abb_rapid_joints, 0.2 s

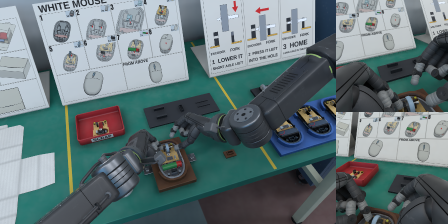R joints 96 29 -115 126 -160 58 -27, 471 48 56, 13 68 -72, 98 -19 0, 16, tips 13 20 104, 13 59 105, 5 36 62, -8 34 56, -18 33 50. L joints 75 61 -94 124 37 -31 88, 482 90 37, 2 -59 -80, -98 17 -15, 0, tips 18 -37 68, 17 -38 104, 5 -37 63, -9 -34 56, -19 -33 50. Torso joints 606. Camera 123 236 596, 60 -30 -74, -47 -88 -3
T_ROB_R: MoveAbsJ [96.0,29.1,-115.1,125.5,-160.2,58.1,-27.3], vmax, fine, tool0;
T_ROB_R: g_MoveTo 15.6;
T_ROB_R: Set_thumb [13.0,19.5,104.2];
T_ROB_R: Set_index [12.7,59.2,105.2];
T_ROB_R: Set_middle [5.2,36.3,62.4];
T_ROB_R: Set_ring [-8.4,33.9,55.6];
T_ROB_R: Set_little [-17.8,32.6,50.2];
T_ROB_L: MoveAbsJ [74.5,61.2,-93.9,124.4,37.2,-30.8,88.3], vmax, fine, tool0;
T_ROB_L: g_MoveTo 0.0;
T_ROB_L: Set_thumb [17.8,-37.3,67.6];
T_ROB_L: Set_index [16.9,-38.4,104.1];
T_ROB_L: Set_middle [5.0,-36.6,62.7];
T_ROB_L: Set_ring [-8.8,-33.8,55.9];
T_ROB_L: Set_little [-19.1,-32.5,49.9];
Set_torso [606.4];

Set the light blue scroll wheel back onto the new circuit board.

T_ROB_R: MoveAbsJ [90.2,31.7,-110.7,126.4,-163.9,60.6,-31.2], vmax, fine, tool0;
T_ROB_R: g_MoveTo 15.5;
T_ROB_R: Set_thumb [12.9,19.8,104.2];
T_ROB_R: Set_index [12.6,58.4,105.2];
T_ROB_R: Set_middle [5.2,36.4,62.6];
T_ROB_R: Set_ring [-8.4,34.0,55.2];
T_ROB_R: Set_little [-17.7,32.6,50.3];
T_ROB_L: MoveAbsJ [74.0,60.9,-93.9,124.6,36.6,-30.7,88.6], vmax, fine, tool0;
T_ROB_L: Set_thumb [18.5,-37.4,67.4];
T_ROB_L: Set_index [16.9,-27.4,98.1];
T_ROB_L: Set_middle [5.0,-36.4,63.5];
T_ROB_L: Set_ring [-8.8,-33.8,55.8];
T_ROB_L: Set_little [-18.7,-32.5,50.3];
Set_torso [607.6];
